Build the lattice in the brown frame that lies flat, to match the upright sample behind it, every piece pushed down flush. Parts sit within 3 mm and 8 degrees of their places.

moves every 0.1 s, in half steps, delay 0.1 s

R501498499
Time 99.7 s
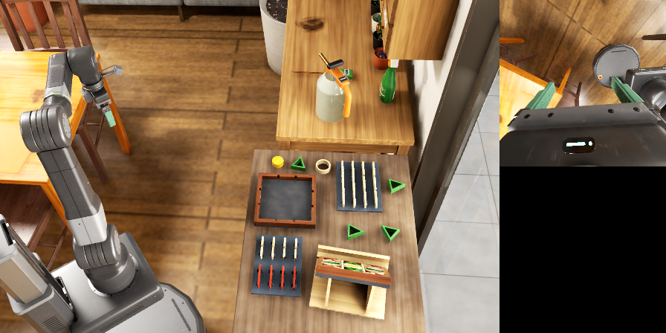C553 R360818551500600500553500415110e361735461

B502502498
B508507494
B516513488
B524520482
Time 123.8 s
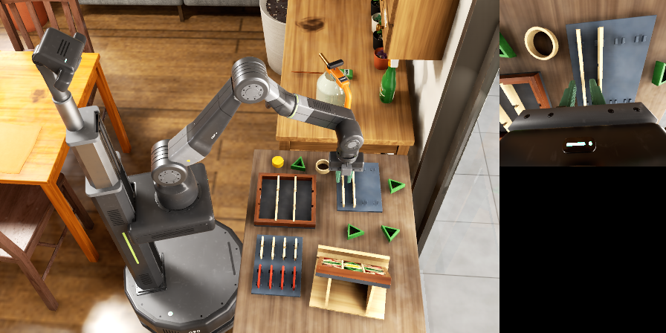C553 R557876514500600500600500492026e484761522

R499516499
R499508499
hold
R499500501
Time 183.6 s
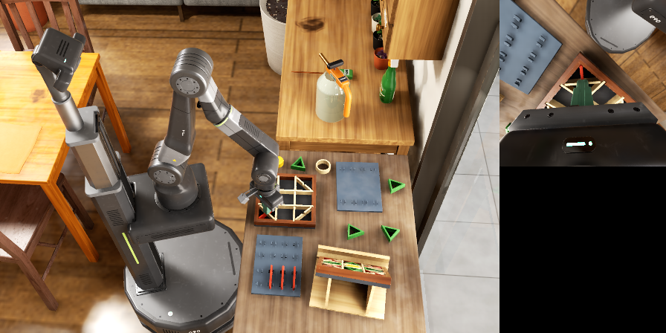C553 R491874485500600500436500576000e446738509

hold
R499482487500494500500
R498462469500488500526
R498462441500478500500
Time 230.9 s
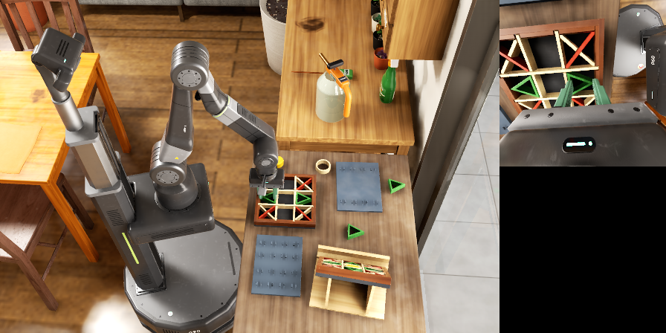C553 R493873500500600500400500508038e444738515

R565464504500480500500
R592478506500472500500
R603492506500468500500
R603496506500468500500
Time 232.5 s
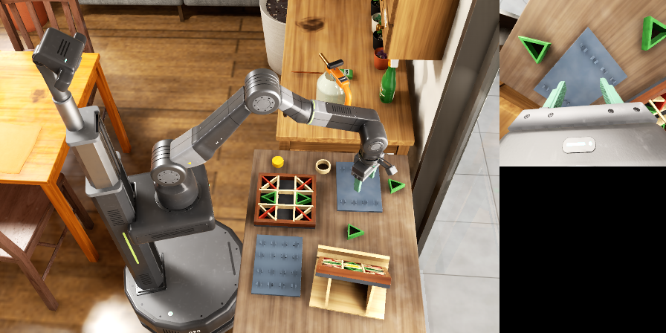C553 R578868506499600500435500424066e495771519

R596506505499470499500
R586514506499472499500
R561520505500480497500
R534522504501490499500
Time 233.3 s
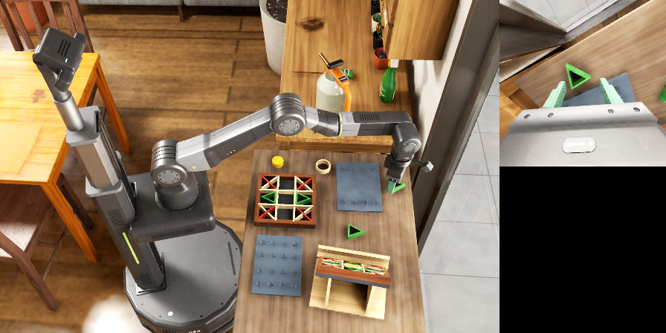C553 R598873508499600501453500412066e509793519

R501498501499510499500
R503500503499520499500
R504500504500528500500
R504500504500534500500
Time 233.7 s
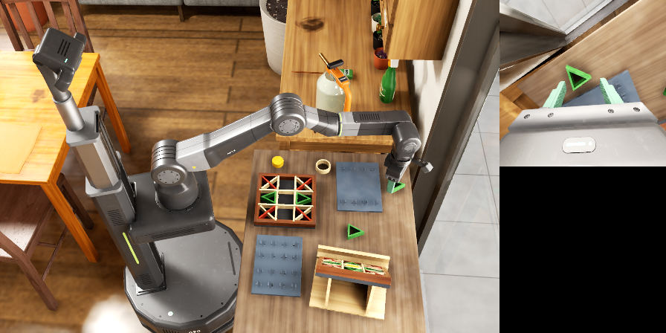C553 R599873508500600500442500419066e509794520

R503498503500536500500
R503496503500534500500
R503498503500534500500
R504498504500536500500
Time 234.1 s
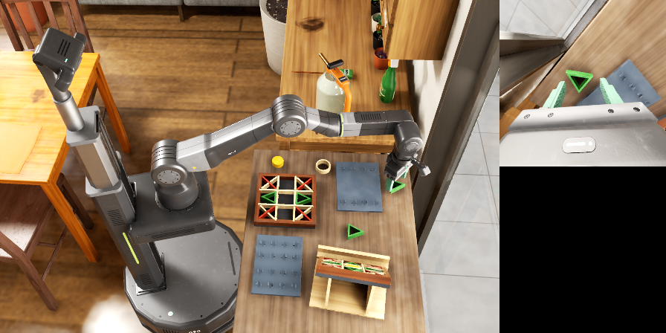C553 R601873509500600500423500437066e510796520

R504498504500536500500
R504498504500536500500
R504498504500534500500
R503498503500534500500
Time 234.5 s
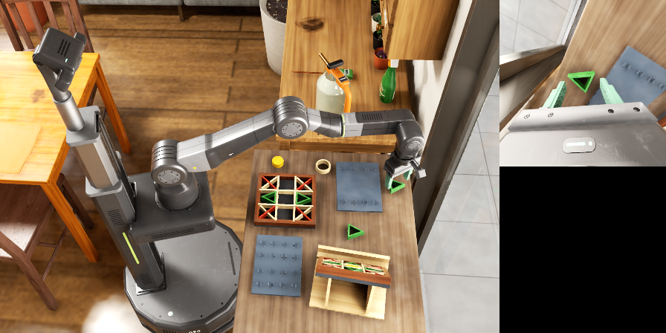C553 R602873510499600500408499460066e511799521

R504500502500536500500
R504500502500536500500
R503500503500532500500
R504498504500530497500
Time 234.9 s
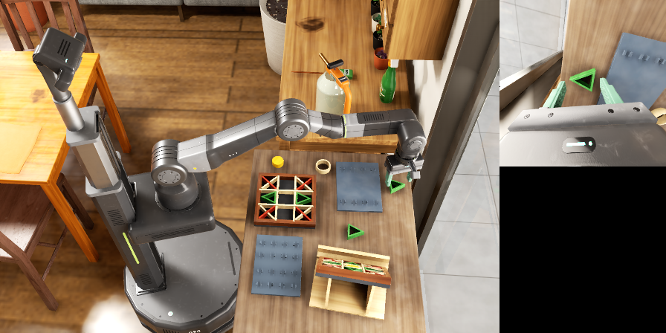C553 R603873510499600500402499482066e512801521

R503498503499524499500
R500500503500514500500
R499500501500506500500
hold
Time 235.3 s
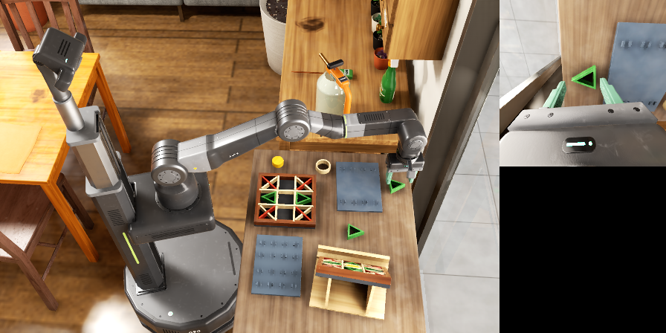C553 R604873511500600500400500497066e513802521

hold
hold
R497510500
R496522498500502500500
R496528498
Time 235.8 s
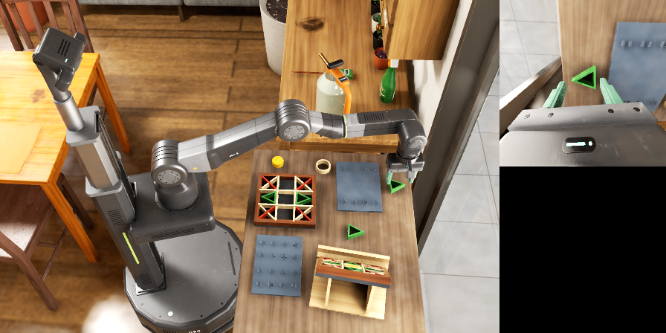C553 R604875510500600500400500497066e513803521

R496524498500500500460
R497516500500500500460
R496508501500500500460
hold
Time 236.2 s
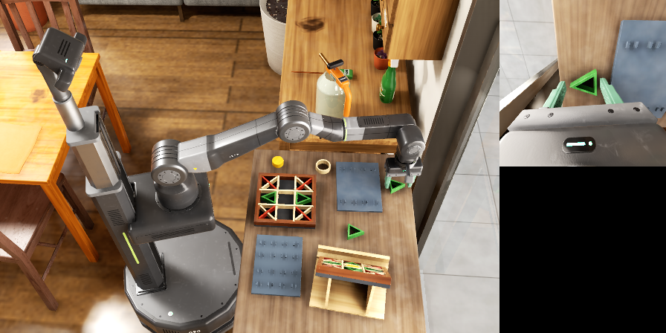C553 R604879510499600500400500498066e513803521

R499498501501500499460
R499498501501500499490
R497498500500500500490
R497498500500500500490
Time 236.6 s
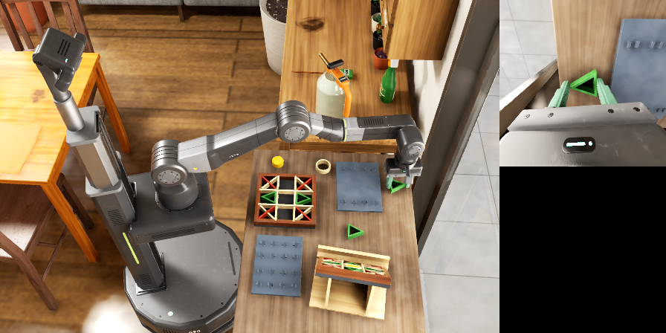C553 R603880510500600501400500498052e513803521

hold
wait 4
R499468501
R493438501500498500500
R466434502499486499500
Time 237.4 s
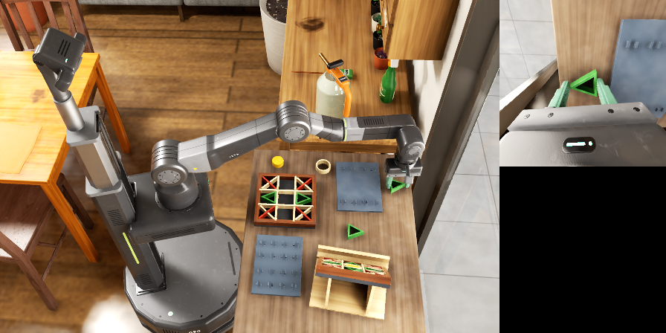C553 R604878510500600501400500498052e513802521

R436452503500472500500
R418470504500466500500
R414488502499464501500
R414496502499464501500
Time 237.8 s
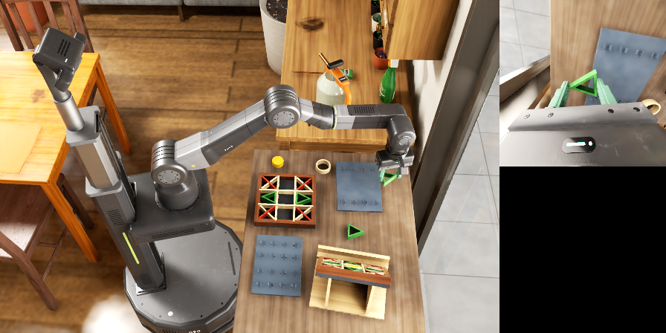C553 R590867511501600501403501478052e500779521

R414498502500464500500
R412498501501462501500
R412498501500462503500
R415498504499464501500
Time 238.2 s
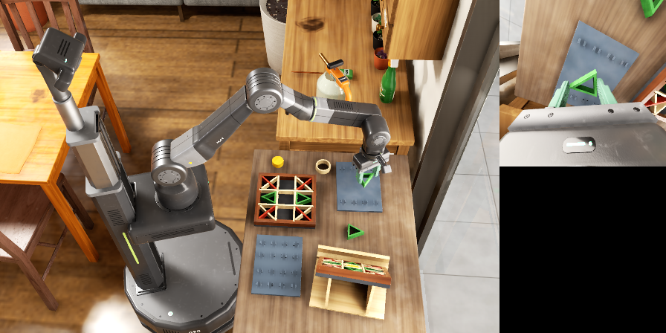C553 R571867511500600501413500451052e488764521

R415496507500464500500
R416496505500464500500
R418496504500462500500
R416498505500462500500
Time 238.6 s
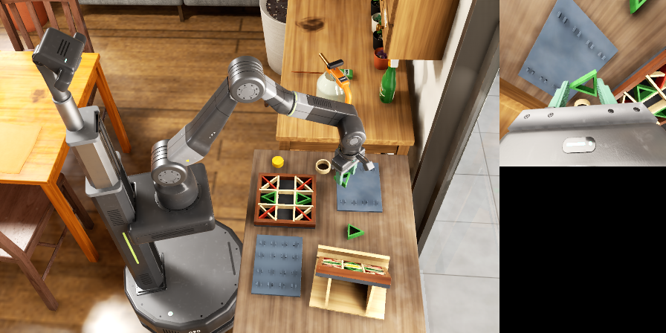C553 R554867512500600500429500429052e476754521

R415500504499464501500
R415500504499464501500
R415500507501464501500
R415498507501464501500
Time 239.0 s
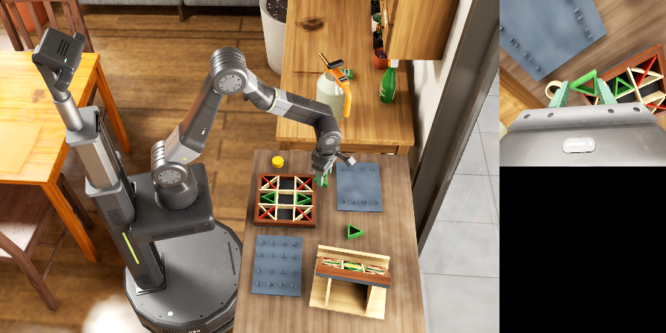C553 R538867512500600500449500414052e467748521

R415498507500462500500
R414500505500462500500
R415502504499464501500
R431504503499472501500
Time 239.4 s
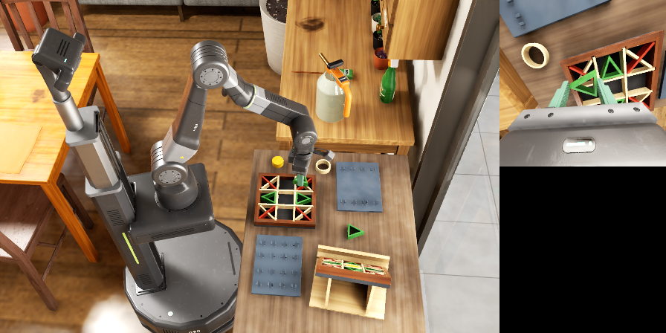C553 R519867514500600500475500403052e455742521

R449508502500480500500
R473512501501490501500
R492512500
R500510500
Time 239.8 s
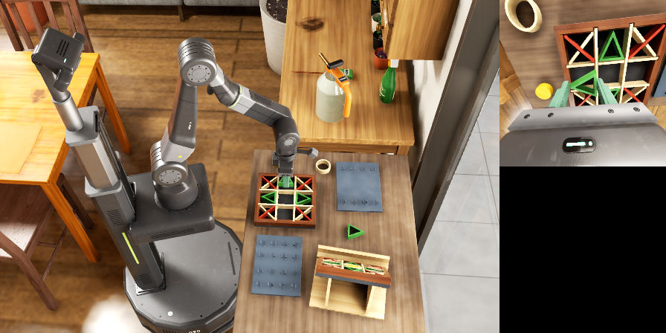C553 R508869514500600500491500400052e450740521

R500506500
hold
hold
hold
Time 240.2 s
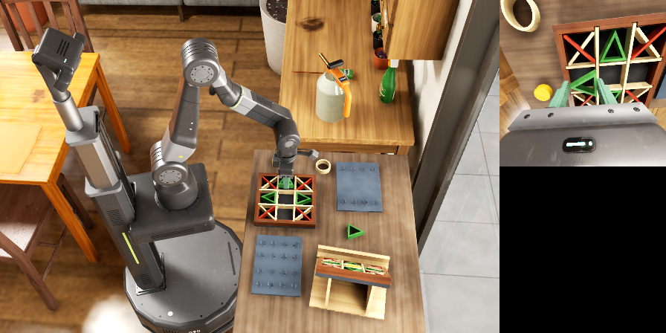C553 R508870514499600500491500400052e450740521

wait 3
R499502499
R501504499500498500500
R501508499
R500510500
R499512499
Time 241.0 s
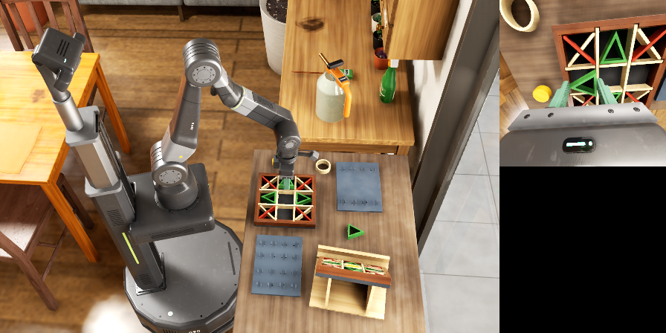C553 R509872514499600500492500400052e452740521

R499512499
hold
R499502501
hold
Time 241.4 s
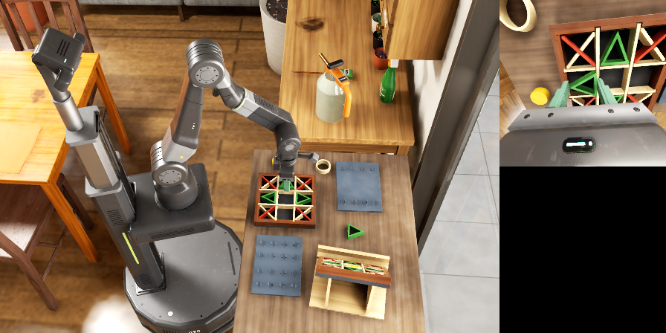C553 R509874514499600500491500400052e454741521

hold
hold
R499498499500500500514
R499498499500500500510
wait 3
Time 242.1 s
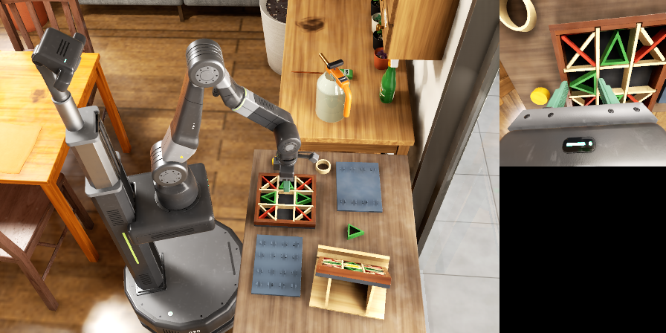C553 R509874514499600500491500400062e454741521

hold
R499494501
R497484500
R497480500499500499476
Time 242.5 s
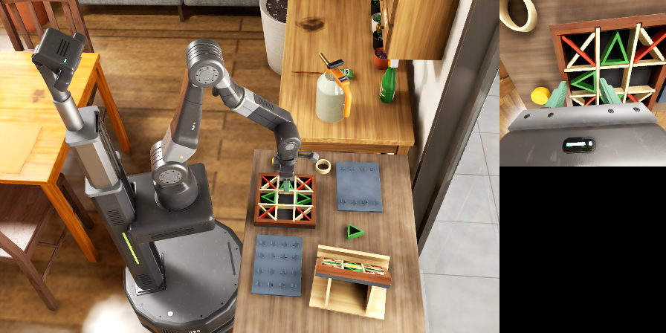C553 R509873514499600500491500400062e453741521

hold
R499496501
hold
hold
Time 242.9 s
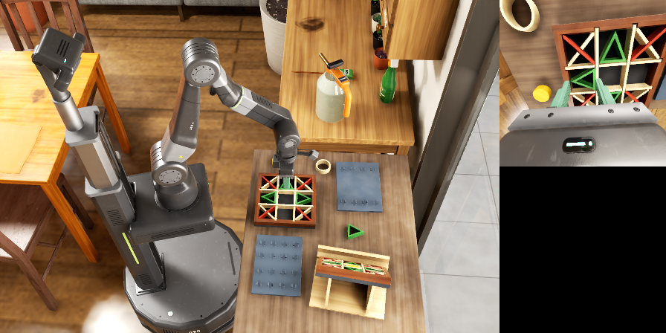C553 R509871514500600499491499400038e451740521

hold
R500504500
R499514499
R499520499
R497518500
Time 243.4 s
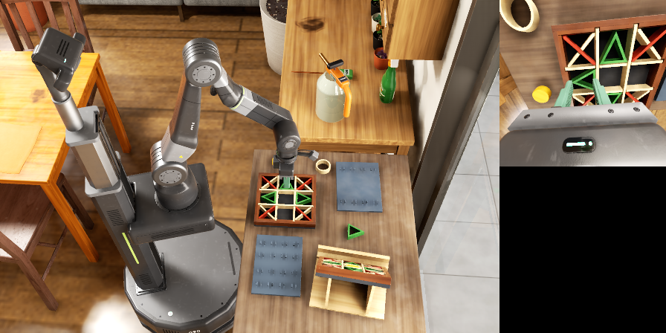C553 R509873514500600499491499400038e453741521

R497512500
hold
hold
R499502499
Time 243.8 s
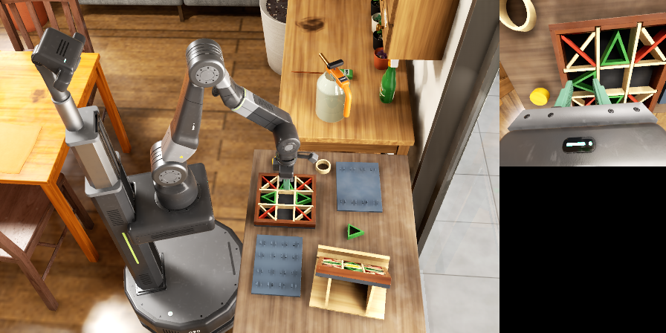C553 R509874514500600500492500400038e454741521

R507484493500494500500
R516464485500486500528
R530464474500474500500
R540478464500466500500
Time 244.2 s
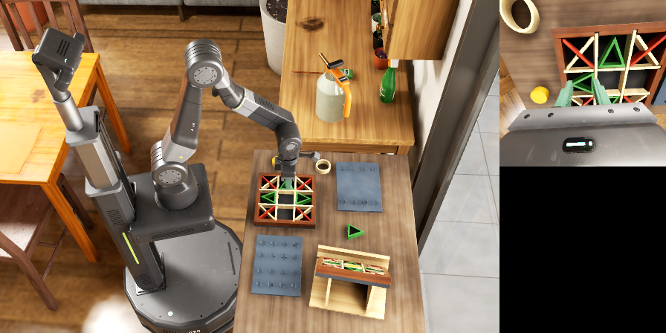C553 R510871512500600500496500400038e452741520

R545490460499464501500
R545494460497462500500
R546496459499462499500
R548498457500462500500
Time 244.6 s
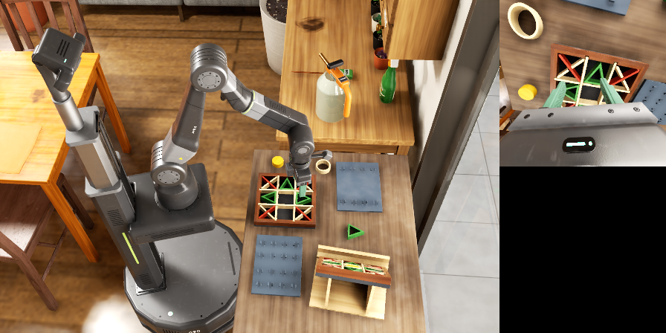C553 R520868504499600500523500403066e457743517

R546500459500464500500
R543502461500464500500
R542502460499462499500
R542502460499462499500
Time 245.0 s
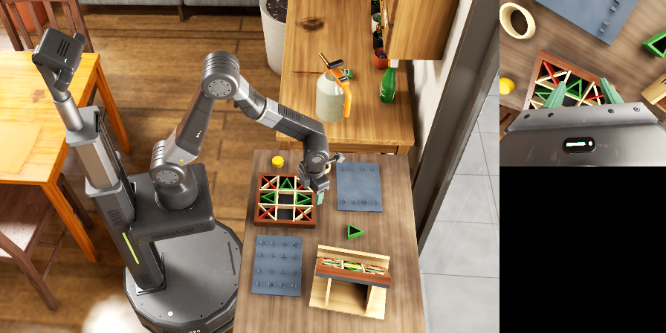C553 R532868494499600500552500415066e467748512

R543500458500462500500
R545498457500462500500
R545498457500464500500
R543498458500464497500
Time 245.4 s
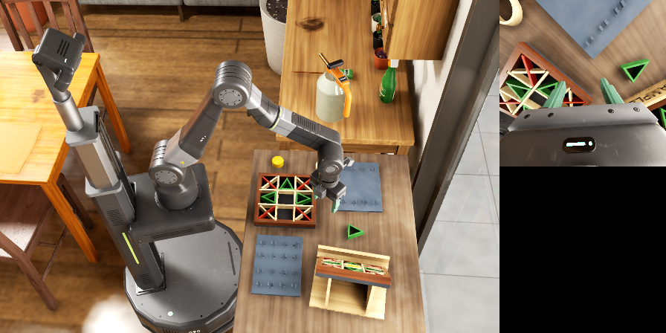C553 R540868486499600500572501431066e472751509

R543498458500462497500
R545498457499462499500
R543500458500462500500
R542502460500464500500
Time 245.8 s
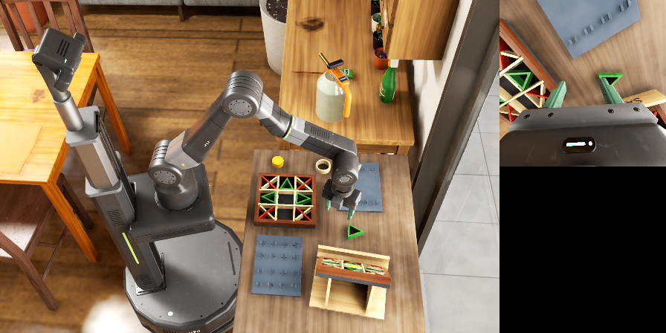C553 R551868477500600500589500454066e479757504

R542506463499464499500
R539512465499468499500
R527518474500476500500
R517520483500484500500
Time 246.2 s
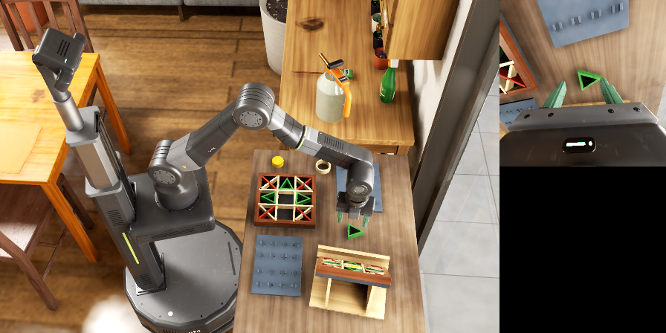C553 R560870468500600500598500479066e486764500

R507512493
hold
hold
hold
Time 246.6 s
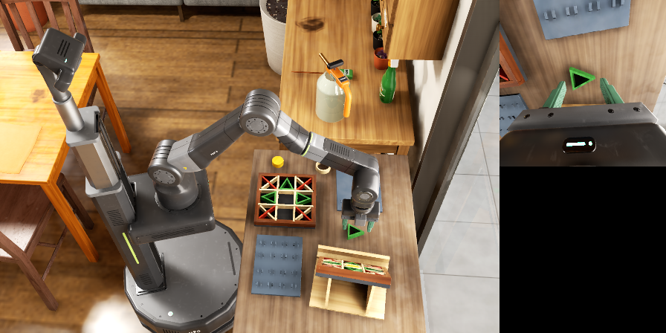C553 R562873466499600500599501486066e489767498

hold
R499510501
R499524501
R500528503
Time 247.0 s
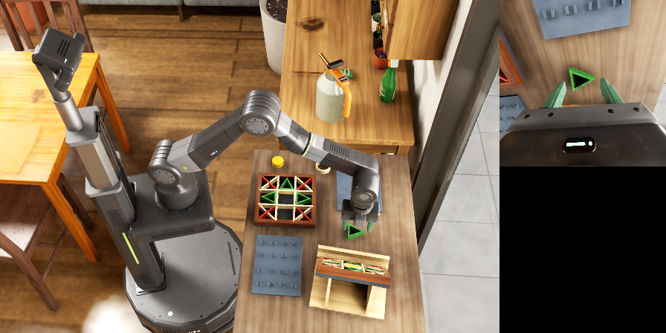C553 R562876466500600500599500486066e490768498

R500524503500500500460
R500516500499500499460
R500508500499500499460
R499500501500500500460
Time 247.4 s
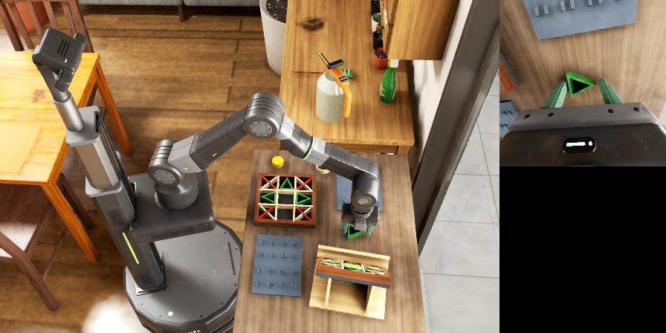C553 R563879466500600499599500486053e492770498

R499500501500500500490
R499500501500500500490
R499500501500500500490
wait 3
R494470506500504500500
R487442507500508500500
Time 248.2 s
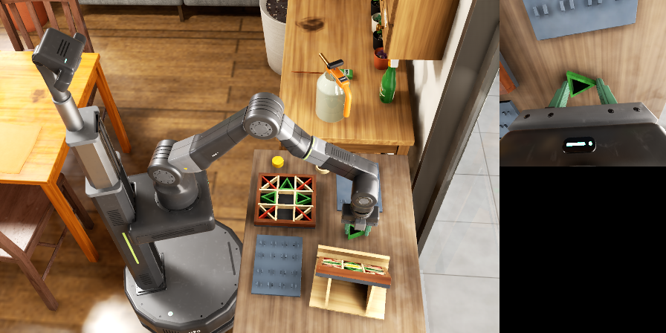C553 R563878466499600500599500485052e491769498

R471438511500520500500
R456456515500530500500
R449472516500536500500
R447484517500538500500
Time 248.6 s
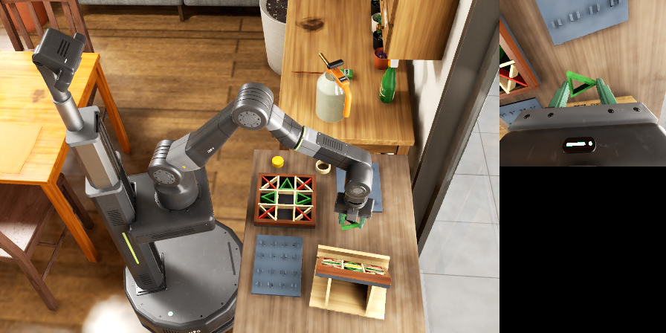C553 R555868469500600500594500465052e482760500

R450494517500538500500
R450496517500536500500
R452496516500536500500
R450498515500538500500
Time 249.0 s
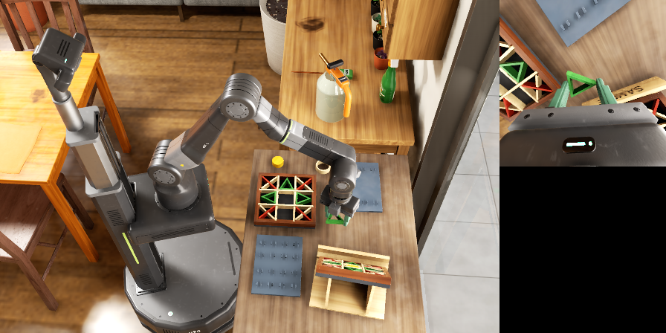C553 R546867471500600500582500443052e477755502

R450500515500538500500
R450500517500536500500
R450498517501536501500
R449500516501538501500
